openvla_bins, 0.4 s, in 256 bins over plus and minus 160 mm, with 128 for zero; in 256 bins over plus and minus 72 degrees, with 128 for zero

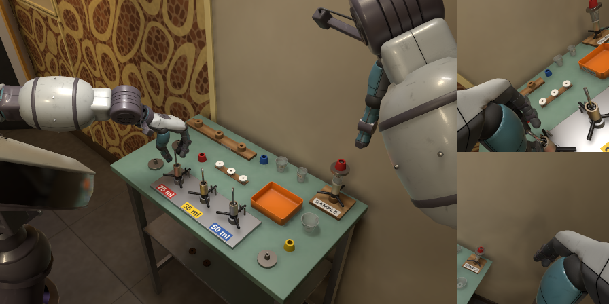R 269 -53 669, 2 77 63, 75 -43 50, 119, tips 21 -13 152, 30 130 154, 6 130 155. L -170 6 1254, 2 78 63, -75 43 -50, 23, tips 21 -37 153, 34 -79 154, 9 -80 154. Base. Camera 934, -2 -77 -63

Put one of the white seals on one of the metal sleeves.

128 128 128 128 128 128 255 128 128 128 128 128 128 128 128 128 160 81 120 128 128 128 56 128 130 128 128 126 128 128 126 128 128 128 128
